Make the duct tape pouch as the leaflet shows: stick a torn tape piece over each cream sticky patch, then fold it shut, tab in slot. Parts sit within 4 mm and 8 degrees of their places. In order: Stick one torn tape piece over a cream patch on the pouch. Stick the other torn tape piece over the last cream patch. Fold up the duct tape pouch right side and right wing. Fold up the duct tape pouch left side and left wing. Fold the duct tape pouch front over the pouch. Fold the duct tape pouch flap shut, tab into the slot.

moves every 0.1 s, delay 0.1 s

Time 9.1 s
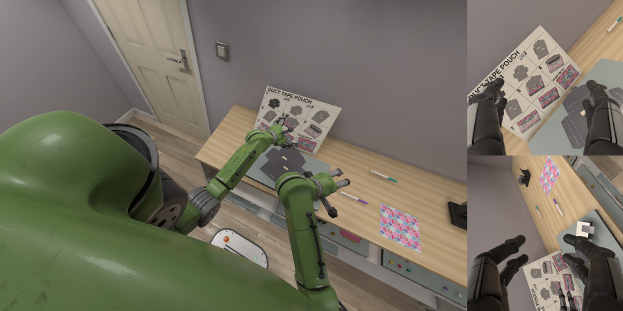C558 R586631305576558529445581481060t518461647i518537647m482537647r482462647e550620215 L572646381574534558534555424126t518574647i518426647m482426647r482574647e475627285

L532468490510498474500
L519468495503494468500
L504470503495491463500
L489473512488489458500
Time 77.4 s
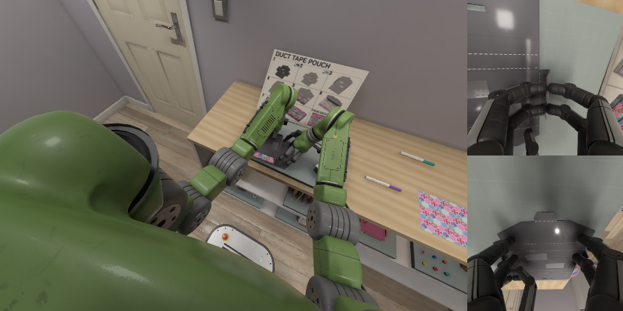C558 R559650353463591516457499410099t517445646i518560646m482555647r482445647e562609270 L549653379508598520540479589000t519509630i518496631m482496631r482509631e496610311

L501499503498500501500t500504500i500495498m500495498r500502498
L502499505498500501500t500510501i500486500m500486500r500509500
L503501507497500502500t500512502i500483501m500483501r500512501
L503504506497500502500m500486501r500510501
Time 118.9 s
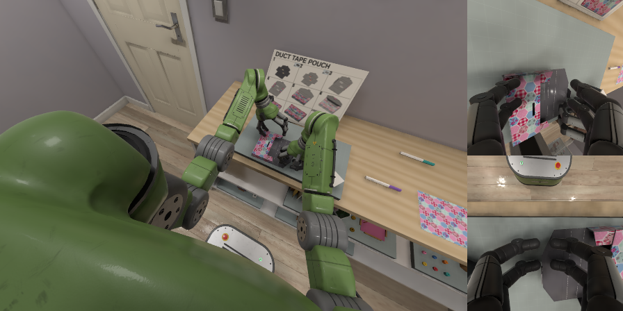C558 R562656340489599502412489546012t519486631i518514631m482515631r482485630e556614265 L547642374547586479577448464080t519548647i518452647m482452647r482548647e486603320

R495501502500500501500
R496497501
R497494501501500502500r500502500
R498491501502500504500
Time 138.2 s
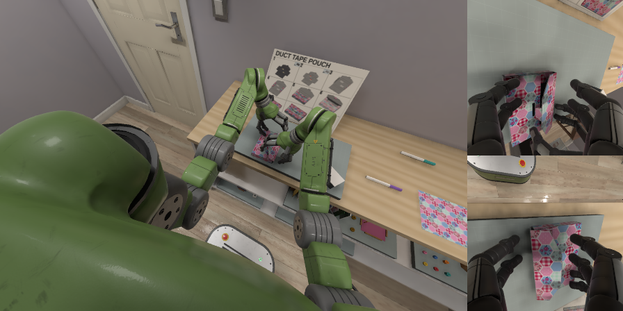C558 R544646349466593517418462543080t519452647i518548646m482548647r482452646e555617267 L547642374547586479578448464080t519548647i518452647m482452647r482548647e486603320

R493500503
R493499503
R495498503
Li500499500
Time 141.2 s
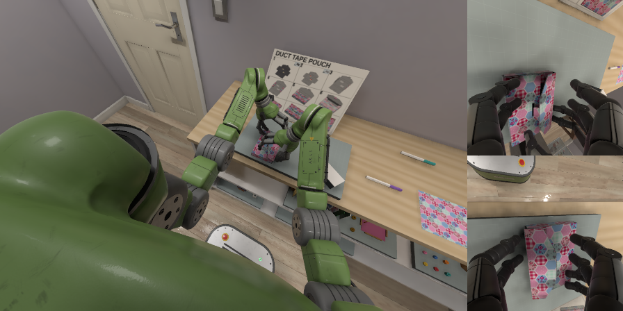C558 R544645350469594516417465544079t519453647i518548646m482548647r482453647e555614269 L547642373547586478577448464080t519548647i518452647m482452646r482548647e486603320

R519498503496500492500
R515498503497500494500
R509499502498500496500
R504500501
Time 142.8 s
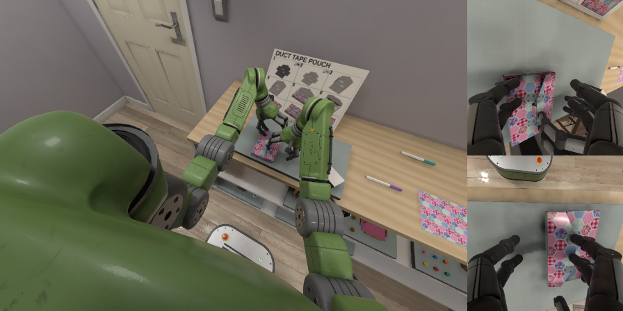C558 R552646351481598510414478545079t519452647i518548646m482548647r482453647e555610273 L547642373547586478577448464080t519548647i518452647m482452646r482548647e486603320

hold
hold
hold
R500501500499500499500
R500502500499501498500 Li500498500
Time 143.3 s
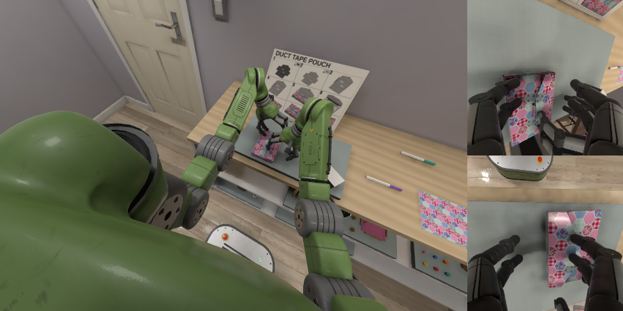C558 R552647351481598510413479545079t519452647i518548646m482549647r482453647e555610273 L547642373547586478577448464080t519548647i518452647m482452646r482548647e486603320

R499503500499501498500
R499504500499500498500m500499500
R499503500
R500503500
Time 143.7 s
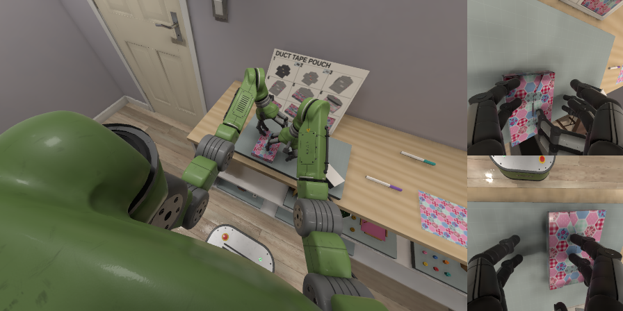C558 R552648351484598509413482546079t519452647i518548646m482548647r482453647e554610273 L547642373547586478577448464080t519548647i518452647m482452646r482548647e486603320

R500502500
hold
hold
R500497500
R500492500
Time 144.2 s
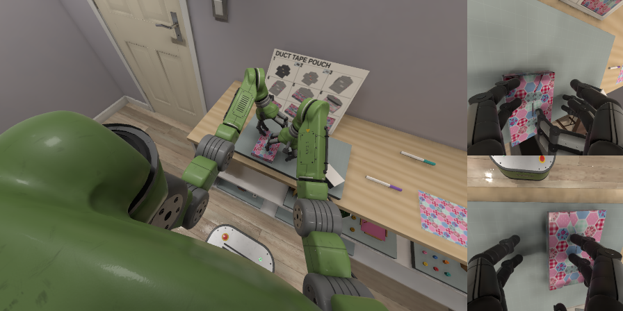C558 R552648351484598509413481546079t519452647i518548646m482548647r482453647e554610273 L547642373547586478577448464080t519548647i518452647m482452646r482548647e486603320

R502491499 L501506497
R504492497 L503503497
R509488495 L503499496i500499500
R513482494 L502496497i500501500
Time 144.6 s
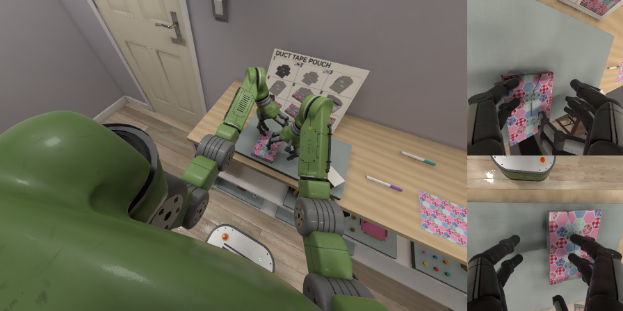C558 R554643350484598509413482546079t519452647i518548646m482548647r482453647e555608272 L548641372547585478577448464081t519548647i518451647m482447647r482548647e487603319

R518476493 L501495498m500488498
R522471492 L500494498m500493499
R522471492 L498489498m500499499
R519474492 L496484498m500510501
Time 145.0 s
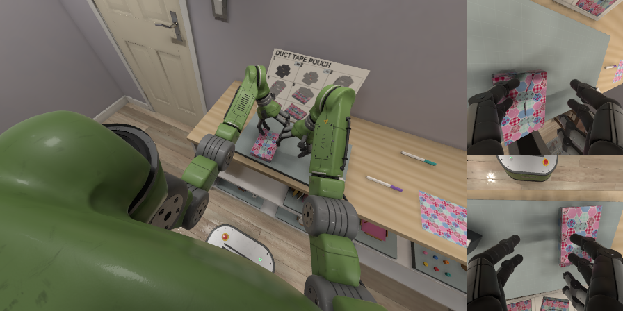C558 R562632347484598509413481546079t519452647i518548646m482548647r482453647e558600271 L548638372548585478577447464080t519548647i518451647m482437646r482548647e486602319

R515481494 L492479499m500514501
R509488497 L486476498m500512501
R504494498 L477475499m500508500
Re499480496 L471475499
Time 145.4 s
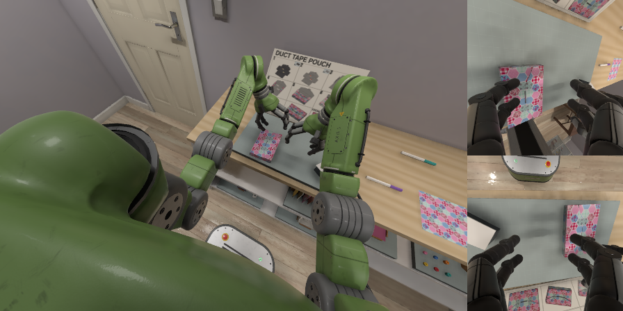C558 R567626346484598509413482546079t519452647i518548646m482548647r482453647e560594271 L541628372549585478577447464080t519548647i518451647m482450647r482548647e483597319

L471477499
L475482498
L483487498
L489492498
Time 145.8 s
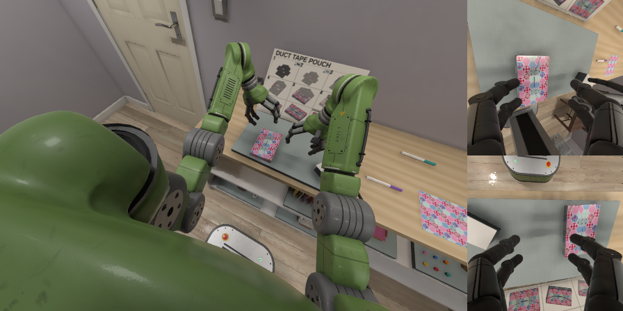C558 R567626346484598509413482546079t519452647i518548646m482548647r482453647e560594271 L532620372549584478577446464081t519548647i518451647m482452646r482548647e479593318

hold
Re499482496 L499499499
R500499499
hold
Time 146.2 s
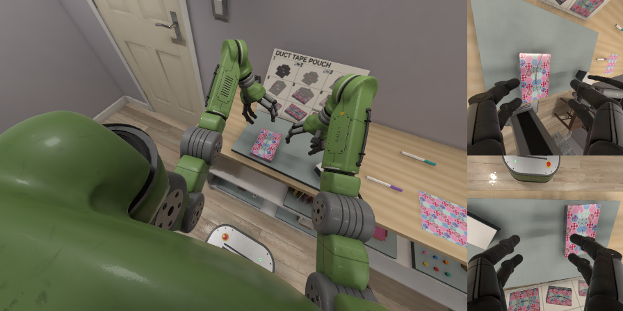C558 R567626346484598509413482546079t519452647i518548646m482548647r482453647e560594271 L530619372548585478577447464081t519548647i518451647m482452646r482548647e478591317

hold
hold
R501499498 L499499498
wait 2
R500500498 L500499498
hold
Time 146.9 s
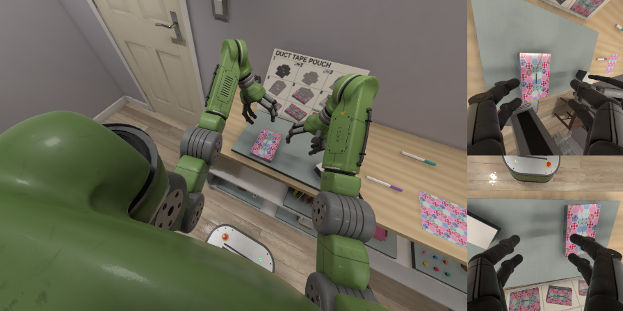C558 R567626346484598509413482546079t519452647i518548646m482548647r482453647e560594270 L529619371548585478577447464081t519548647i518451647m482452646r482548647e478591317

hold
hold
hold
hold
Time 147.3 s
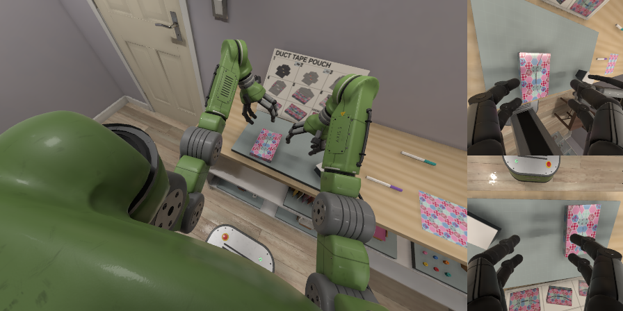C558 R567626345484598509413482546079t519452647i518548646m482548647r482453647e560594270 L529619371548585478577447464081t519548647i518451647m482452646r482548647e478591317

hold
hold
hold
hold
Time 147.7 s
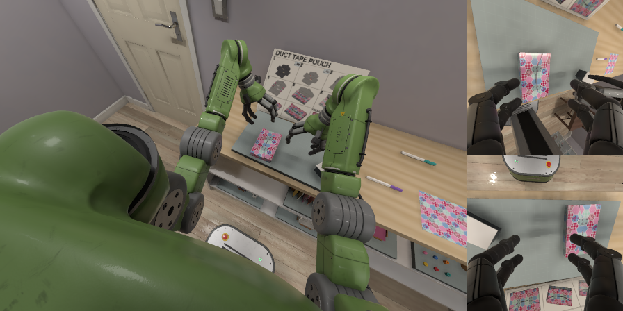C558 R567626345484598509413482546079t519452647i518548646m482548647r482453647e560594270 L530619371548585478577447464081t519548647i518451647m482452646r482548647e478591317

done
